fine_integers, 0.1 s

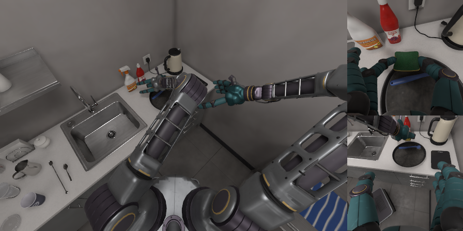R 691 -222 1212, 41 69 -60, 82 -57 -10, 202, tips 0 -119 232, 37 116 235, 0 116 235, -37 116 235. L 980 205 1029, 63 42 -65, 52 -85 -5, 69, tips 0 56 232, 37 -146 221, 0 -42 234, -37 -146 221. Camera 48 -1 1969, 53 2 -85, 4 -100 0
69067,-22178,121232,-21845,-10799,-10269,20170,0,-11902,23208,3685,11634,23473,0,11634,23473,-3685,11634,23473,97984,20483,102929,-25428,-6794,-11442,6880,0,5558,23170,3685,-14558,22054,0,-4152,23391,-3685,-14559,22054

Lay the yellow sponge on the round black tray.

69098,-22148,121191,-21889,-10807,-10283,20170,0,-11900,23209,3685,11633,23473,0,11633,23473,-3685,11633,23474,93364,17348,102563,-25776,-5781,-11410,5310,0,5096,23104,3685,-13458,22654,0,-3652,23291,-3685,-13459,22654
